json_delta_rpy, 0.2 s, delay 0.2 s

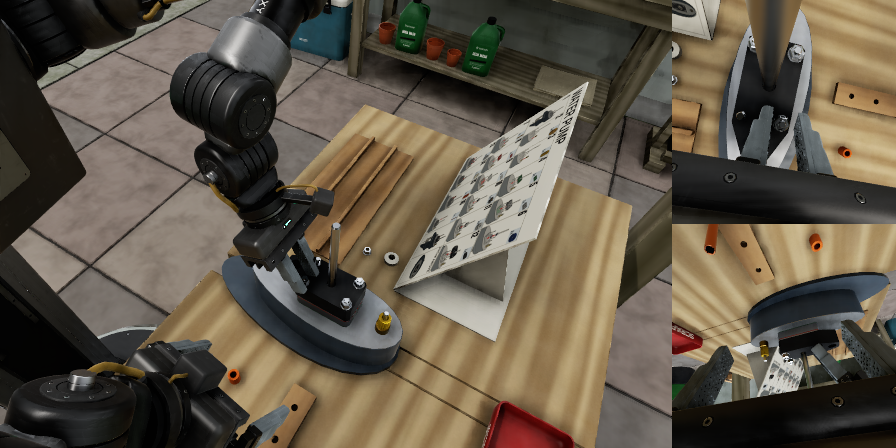R 469 -9 992, 17 56 -81, -96 29 0, 110. L 473 172 944, 43 -8 -90, -18 -98 0, 23. Base. Camera 602 -128 1468, -18 61 -77, 94 34 5

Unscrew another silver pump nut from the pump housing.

{"left": {"grip": 0.00}}
